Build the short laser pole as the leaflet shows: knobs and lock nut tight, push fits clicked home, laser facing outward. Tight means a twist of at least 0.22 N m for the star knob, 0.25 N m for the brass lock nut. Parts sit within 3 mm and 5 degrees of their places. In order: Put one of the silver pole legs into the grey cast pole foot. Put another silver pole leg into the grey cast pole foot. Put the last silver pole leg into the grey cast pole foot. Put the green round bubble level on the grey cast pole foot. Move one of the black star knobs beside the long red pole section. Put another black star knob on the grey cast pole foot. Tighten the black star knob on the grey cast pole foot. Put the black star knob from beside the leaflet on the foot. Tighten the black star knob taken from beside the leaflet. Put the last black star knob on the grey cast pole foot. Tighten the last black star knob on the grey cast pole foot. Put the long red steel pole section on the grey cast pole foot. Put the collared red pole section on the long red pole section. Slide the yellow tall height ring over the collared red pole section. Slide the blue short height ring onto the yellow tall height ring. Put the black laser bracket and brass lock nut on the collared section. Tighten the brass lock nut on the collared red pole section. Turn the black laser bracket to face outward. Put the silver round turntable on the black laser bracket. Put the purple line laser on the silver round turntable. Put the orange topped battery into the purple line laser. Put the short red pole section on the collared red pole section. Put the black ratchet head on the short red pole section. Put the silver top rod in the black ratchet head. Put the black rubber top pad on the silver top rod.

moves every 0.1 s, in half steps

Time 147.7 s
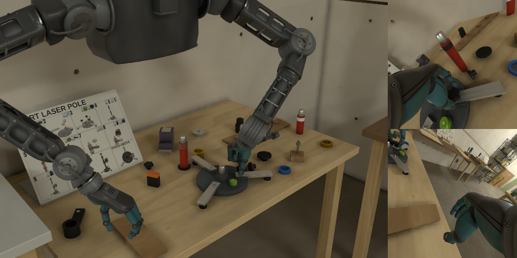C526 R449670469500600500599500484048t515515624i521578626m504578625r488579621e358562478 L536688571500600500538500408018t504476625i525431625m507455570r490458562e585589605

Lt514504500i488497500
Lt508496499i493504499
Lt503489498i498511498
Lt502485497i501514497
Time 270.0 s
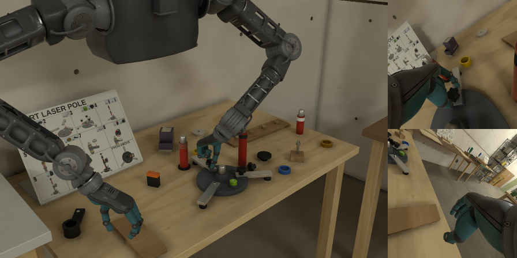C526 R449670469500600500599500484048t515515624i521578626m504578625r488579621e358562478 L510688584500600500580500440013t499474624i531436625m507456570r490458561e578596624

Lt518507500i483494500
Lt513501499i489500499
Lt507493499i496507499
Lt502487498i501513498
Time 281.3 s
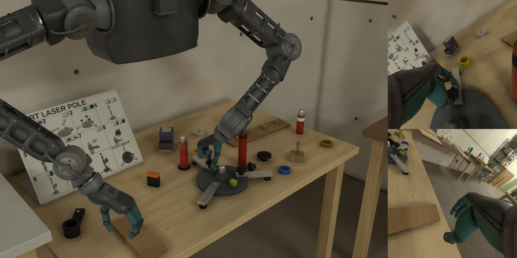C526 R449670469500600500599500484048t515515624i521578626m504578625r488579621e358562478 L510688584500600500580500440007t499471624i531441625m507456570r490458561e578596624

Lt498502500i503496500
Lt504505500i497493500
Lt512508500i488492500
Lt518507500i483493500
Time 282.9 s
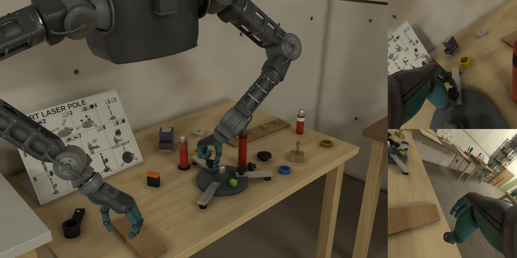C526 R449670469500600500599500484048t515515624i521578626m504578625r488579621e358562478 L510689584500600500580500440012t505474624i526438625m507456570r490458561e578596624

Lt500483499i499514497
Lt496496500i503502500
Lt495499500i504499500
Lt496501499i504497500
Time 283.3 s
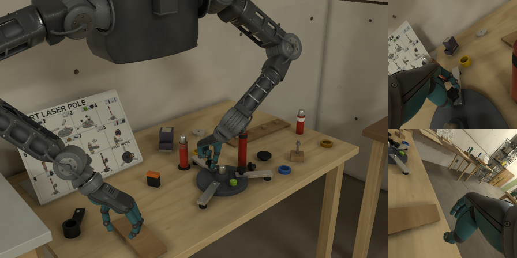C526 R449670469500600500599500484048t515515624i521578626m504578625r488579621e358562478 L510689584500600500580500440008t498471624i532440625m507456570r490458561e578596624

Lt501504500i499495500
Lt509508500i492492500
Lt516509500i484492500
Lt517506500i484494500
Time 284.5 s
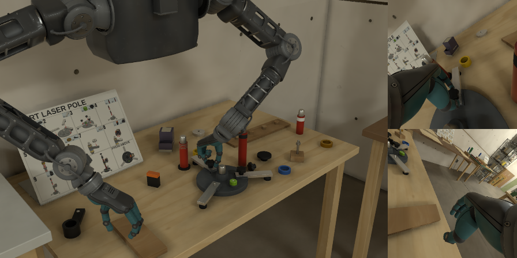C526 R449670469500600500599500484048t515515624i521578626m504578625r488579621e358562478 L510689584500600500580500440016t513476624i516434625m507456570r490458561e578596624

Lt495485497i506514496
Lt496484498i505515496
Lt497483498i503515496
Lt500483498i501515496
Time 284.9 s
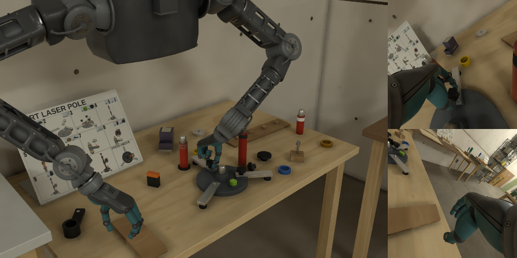C526 R449670469500600500599500484048t515515624i521578626m504578625r488579621e358562478 L510689584500600500580500440011t504473624i527438625m507456570r490458561e578596624

Lt496495500i504503500
Lt496498500i504500500
Lt495501500i503498500
Lt498502500i501496500
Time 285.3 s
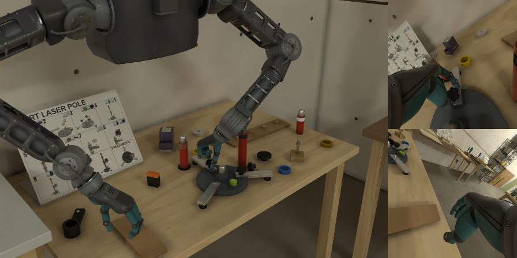C526 R449670469500600500599500484048t515515624i521578626m504578625r488579621e358562478 L510689584500600500580500440008t497471624i533440625m507456570r490458561e578596624

Lt506506500i495493500
Lt514508500i487491500
Lt518508500i483493500
Lt515503499i488498500
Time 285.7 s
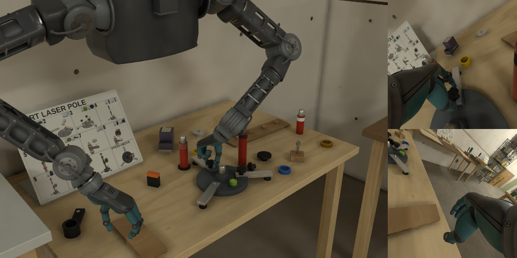C526 R449670469500600500599500484048t515515624i521578626m504578625r488579621e358562478 L510689584500600500580500440021t509479624i521430625m507456570r490458561e578596624

Lt509495499i495505499
Lt503488498i500512498
Lt500486498i501514498
Lt497488498i502514498
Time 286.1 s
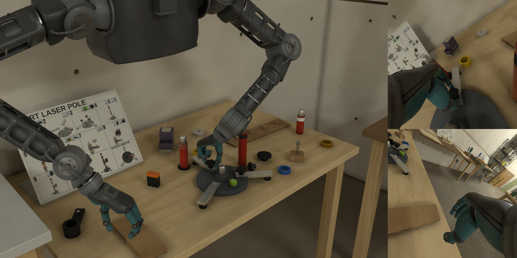C526 R449670469500600500599500484048t515515624i521578626m504578625r488579621e358562478 L510689584500600500580500440017t517476624i515433625m507456570r490458561e578596624

Lt496488498i502513497
Lt495487497i504514496
Lt495486497i505514496
Lt495485497i506514496
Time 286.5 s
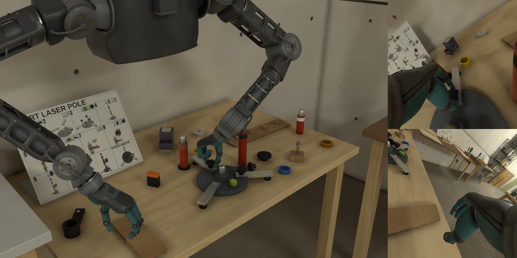C526 R449670469500600500599500484048t515515624i521578626m504578625r488579621e358562478 L510689584500600500580500440016t512476624i519434626m507456570r490458561e578596624

Lt496484498i505515496
Lt497483498i503515496
Lt499483498i501515496
Lt501484498i499514496
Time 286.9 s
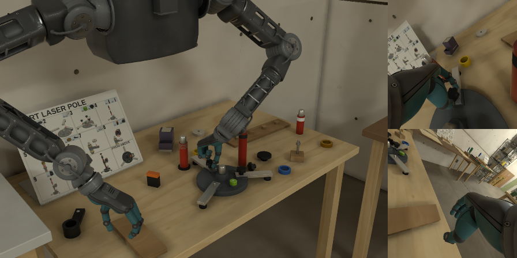C526 R449670469500600500599500484048t515515624i521578626m504578625r488579621e358562478 L510689584500600500580500440009t502472624i529439625m507456570r490458561e578596624

Lt496497500i503502500
Lt495500500i503498500
Lt496502500
Lt502505500i498494500
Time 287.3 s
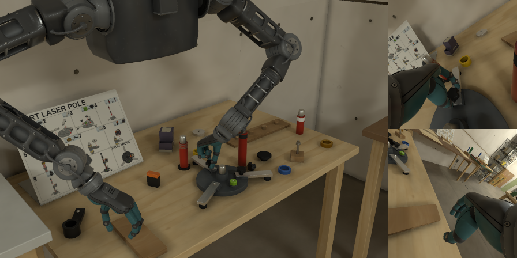C526 R449670469500600500599500484048t515515624i521578626m504578625r488579621e358562478 L510689584500600500580500440009t497471624i533439625m507456570r490458561e578596624

Lt511508500i490492500
Lt518508500i484492500
Lt516506500i485495500
Lt511498499i492502499
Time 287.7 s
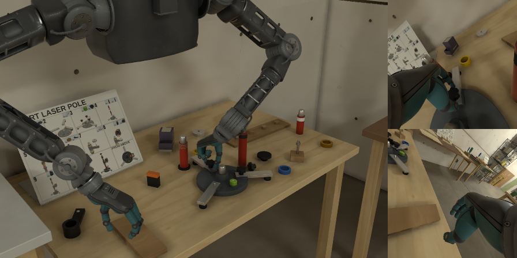C526 R449670469500600500599500484048t515515624i521578626m504578625r488579621e358562478 L510689584500600500580500440022t513480624i518430625m507456570r490458561e578596624

Lt504490498i498509498
Lt501486498i501514498
Lt498487498i502514498
Lt497488498
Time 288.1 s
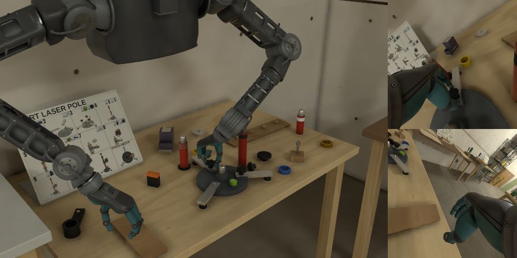C526 R449670469500600500599500484048t515515624i521578626m504578625r488579621e358562478 L510689584500600500580500440017t517476624i515433625m507456570r490458561e578596624

Lt496487497i504514496
Lt496486497i505514496
Lt495485497i505514496
Lt496484497i505515496
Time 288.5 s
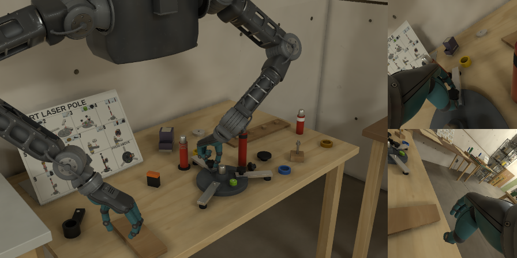C526 R449670469500600500599500484048t515515624i521578626m504578625r488579621e358562478 L510689584500600500580500440016t510476624i520434625m507456570r490458561e578596624

Lt497483498i504515496
Lt498483498i502516496
Lt500483498i500515496
Lt496496500i503503500
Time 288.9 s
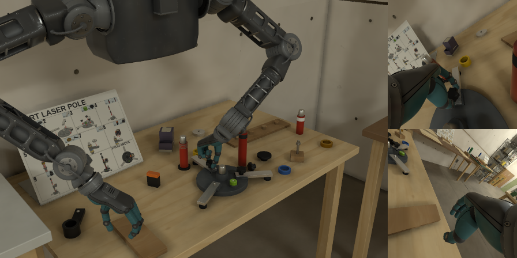C526 R449670469500600500599500484048t515515624i521578626m504578625r488579621e358562478 L510689584500600500580500440008t501471624i530440625m507456570r490458561e578596624

Lt496499500i504500500
Lt496501500i503497500
Lt499503500i500495500
Lt507507500i493492500
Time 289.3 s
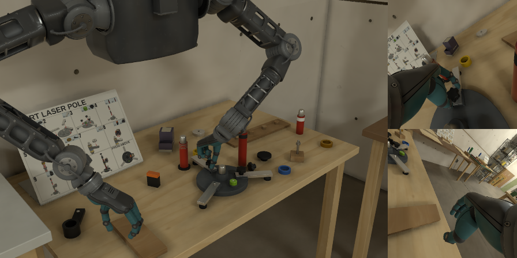C526 R449670469500600500599500484048t515515624i521578626m504578625r488579621e358562478 L510689584500600500580500440010t497472624i533438625m507456570r490458561e578596624

Lt516509500i486492500
Lt518507500i483494500
Lt513501499i489499499
Lt507493499i496507499
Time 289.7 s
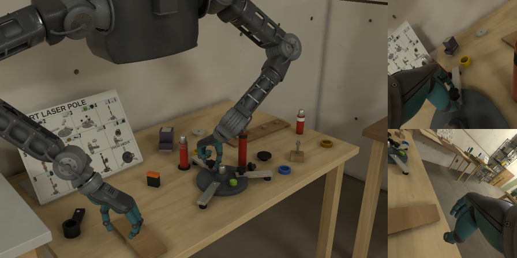C526 R449670469500600500599500484048t515515624i521578626m504578625r488579621e358562478 L510689584500600500580500440022t515480624i515430625m507456570r490458561e578596624

Lt502487498i501513498
Lt501486498i502515498
Lt497487497i502514497
Lt496487497i503514496
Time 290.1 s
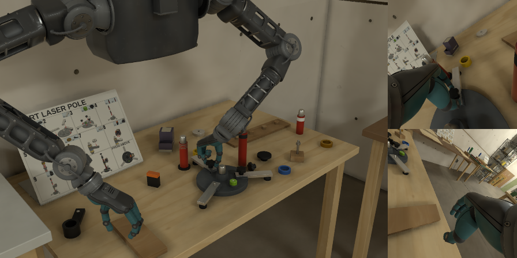C526 R449670469500600500599500484048t515515624i521578626m504578625r488579621e358562478 L510689584500600500580500440017t517476624i515433626m507456570r490458561e578596624

Lt495487497i504514496
Lt495486497i505514496
Lt495485497i505515496
Lt496483498i505515496
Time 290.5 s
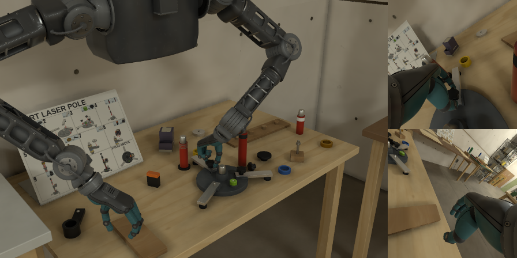C526 R449670469500600500599500484048t515515624i521578626m504578625r488579621e358562478 L510689584500600500580500440015t509476624i521435625m507456570r490458561e578596624

Lt497483498i503516496
Lt500483498i501515496
Lt502484498i498514496
Lt496498500i503501500
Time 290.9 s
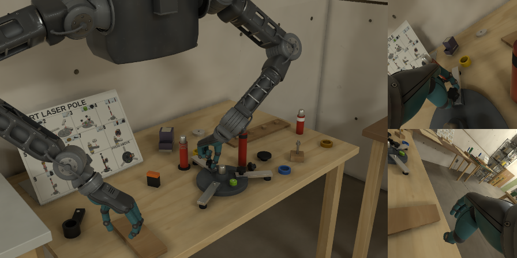C526 R449670469500600500599500484048t515515624i521578626m504578625r488579621e358562478 L510689584500600500580500440008t501471624i530440625m507456570r490458561e578596624

Lt495500500i504498500
Lt497502500i503497500
Lt504506500i497494500
Lt512508500i488492500
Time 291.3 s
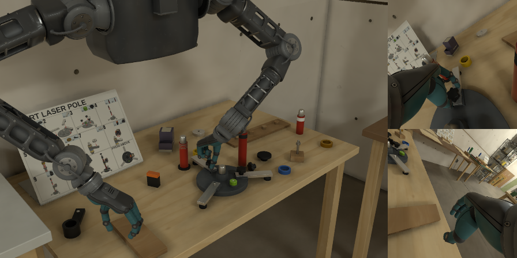C526 R449670469500600500599500484048t515515624i521578626m504578625r488579621e358562478 L510689584500600500580500440011t498473624i533437625m507456570r490458561e578596624

Lt518508500i483493500
Lt515504500i486497500
Lt509497499i493503499
Lt503489498i499510498
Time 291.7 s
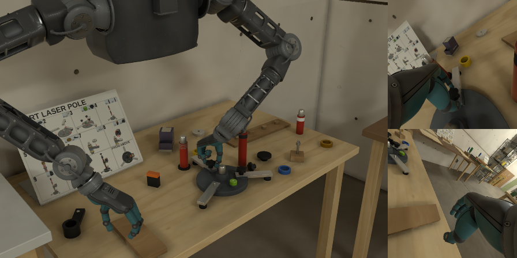C526 R449670469500600500599500484048t515515624i521578626m504578625r488579621e358562478 L510689584500600500580500440021t516479624i515431625m507456570r490458561e578596624

Lt501486497i502514497
Lt498487497i502514497
Lt497487498
Lt496487498i503514497
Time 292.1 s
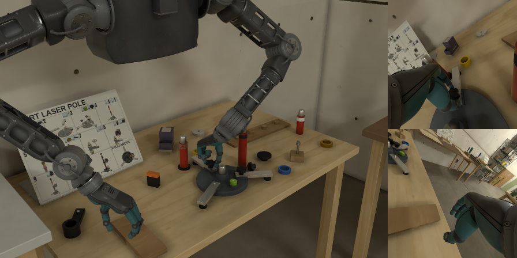C526 R449670469500600500599500484048t515515624i521578626m504578625r488579621e358562478 L510689584500600500580500440018t515477624i515433625m507456570r490458561e578596624

Lt496486498i505514497
Lt495485497i506515496
Lt496484497i506516496
Lt497483497i504516496
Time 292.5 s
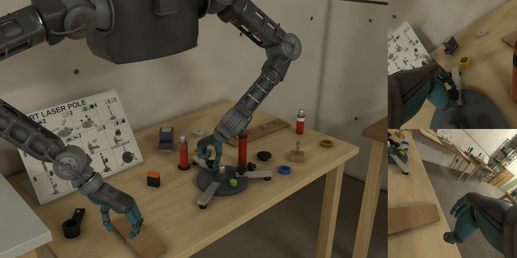C526 R449670469500600500599500484048t515515624i521578626m504578625r488579621e358562478 L510689584500600500580500440015t507475624i523435625m507456570r490458561e578596624

Lt499483498i502516496
Lt501483498i499515496
Lt496496500i502503500
Lt495500500i503499500
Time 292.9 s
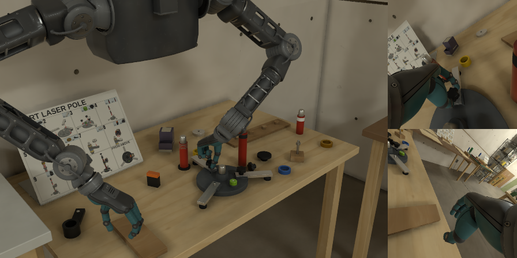C526 R449670469500600500599500484048t515515624i521578626m504578625r488579621e358562478 L510689584500600500580500440007t500470624i531441625m507456570r490458561e578596624

Lt496501500i503497500
Lt501504500i499495500
Lt510507500i492492500
Lt517508500i485492500
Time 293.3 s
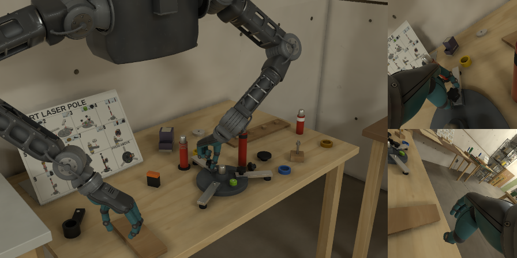C526 R449670469500600500599500484048t515515624i521578626m504578625r488579621e358562478 L510689584500600500580500440014t500474624i530435625m507456570r490458561e578596624

Lt517506500i484495500
Lt511500499i490501499
Lt506492499i497508499
Lt501486498i501514498
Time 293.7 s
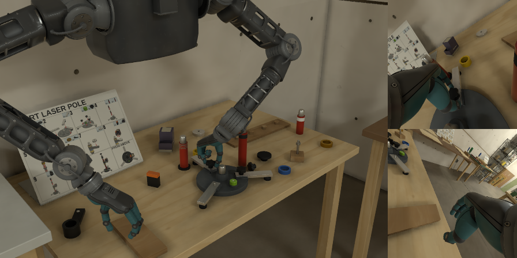C526 R449670469500600500599500484048t515515624i521578626m504578625r488579621e358562478 L510689584500600500580500440020t517478624i515431625m507456570r490458561e578596624

Lt498486497i502515497
Lt497487498
Lt496487497i503514496
Lt496486497i505515496
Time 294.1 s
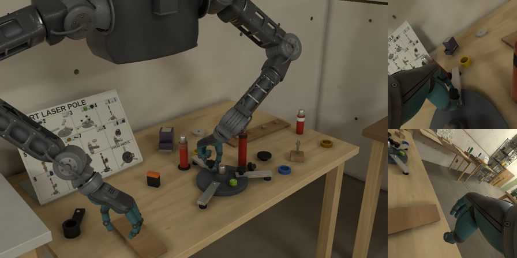C526 R449670469500600500599500484048t515515624i521578626m504578625r488579621e358562478 L510689584500600500580500440018t515477624i515432626m507456570r490458561e578596624

Lt495485497i506515496
Lt495484497i505516496
Lt496483498i504516496
Lt498483498i502516496
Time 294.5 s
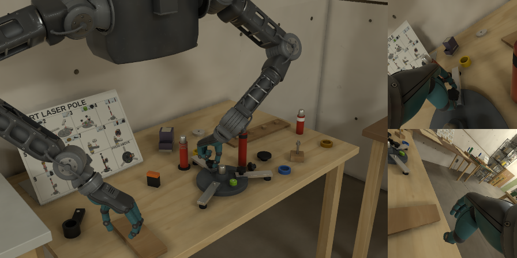C526 R449670469500600500599500484048t515515624i521578626m504578625r488579621e358562478 L510689584500600500580500440014t505474624i525436626m507456570r490458561e578596624

Lt500483498i500516496
Lt496495500i503504500
Lt496498500i503501500
Lt496500500i504498500
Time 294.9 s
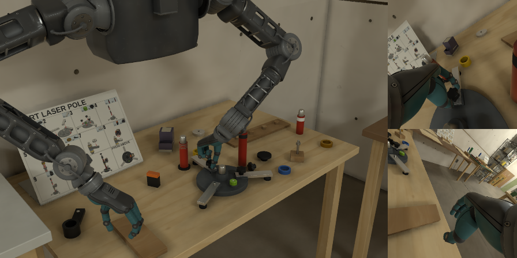C526 R449670469500600500599500484048t515515624i521578626m504578625r488579621e358562478 L510689584500600500580500440009t499471624i531440626m507456570r490458561e578596624

Lt499502499i502497499
L500502500t506506500i495493500
Lt514509500i487492500
Lt518507500i483493500
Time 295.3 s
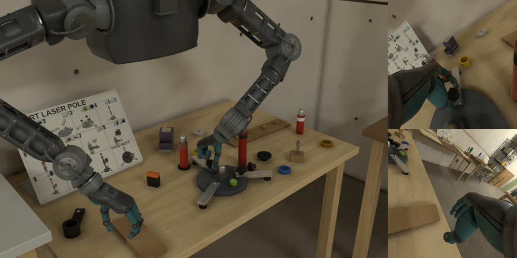C526 R449670469500600500599500484048t515515624i521578626m504578625r488579621e358562478 L510689584500600500580500440017t504476624i527433626m507456570r490458561e578596623

Lt514502500i488498500
Lt507495499i494505499
Lt502488498i499512498
Lt501486497i502515497
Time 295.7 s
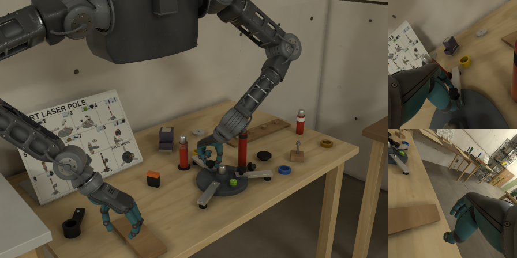C526 R449670469500600500599500484048t515515624i521578626m504578625r488579621e358562478 L510689584500600500580500440019t517477624i515432625m507456570r490458561e578596623

Lt497487498i502515497
Li503514497
Lt496486497i504514496
Lt495485497i505515496
Lt494484497i505515496
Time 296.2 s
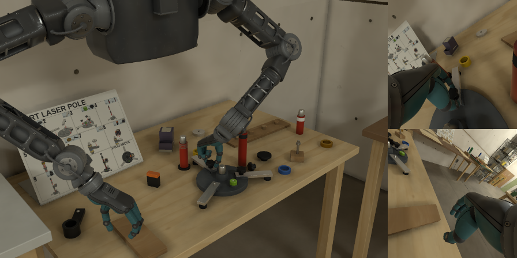C526 R449670469500600500599500484048t515515624i521578626m504578625r488579621e358562478 L510689584500600500580500440017t513477624i519434626m507456570r490458561e578596624

Lt494483497i504515496
Lt496482498i503516496
Lt497482498i501516496
hold
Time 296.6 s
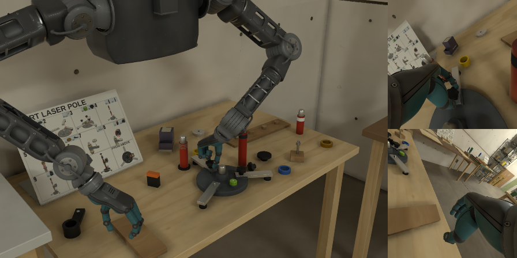C526 R449670469500600500599500484048t515515624i521578626m504578625r488579621e358562478 L510689584501600500580500440010t504473625i529439625m507456570r490458561e578596624

Lt495496499i503502500
Lt493499499i503498500
Lt494501499i503497500
Lt501504500i498494500
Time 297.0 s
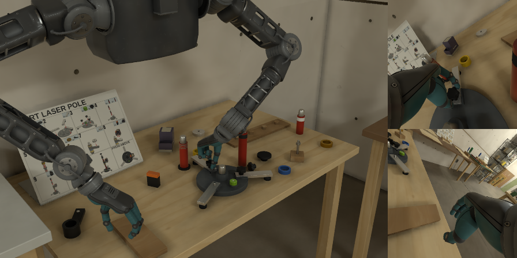C526 R449670469500600500599500484048t515515624i521578626m504578625r488579621e358562478 L510689584500600500580500440010t497472624i533439625m507456570r490458561e578596624

Lt511507500i490492500
Lt518507500i484492500
Lt516505500i485495500
Lt510499499i492502499
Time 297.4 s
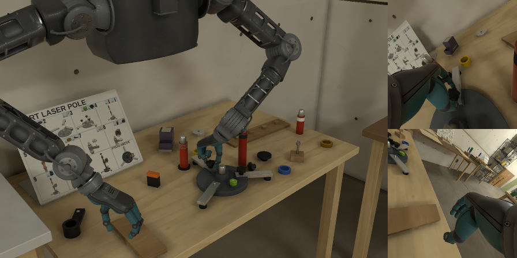C526 R449670469500600500599500484048t515515624i521578626m504578625r488579621e358562478 L510689584500600500580500440022t513479624i518430625m507456570r490458561e578596623

Lt504491498i498510498
Lt501486498i501514498
Lt498486498i502514498
Lt498487498i502513497
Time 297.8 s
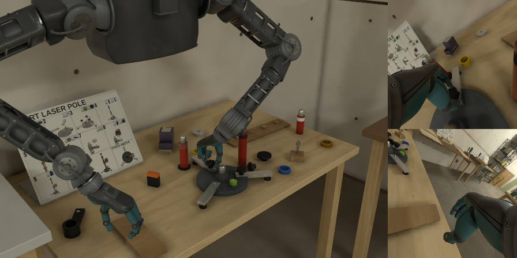C526 R449670469500600500599500484048t515515624i521578626m504578625r488579621e358562478 L510689584500600500580500440017t515477624i515434626m507456570r490458561e578596623

Lt497487497i503513496
Lt496486497i504513496
Lt495485497i506514496
Lt494484497i506514496
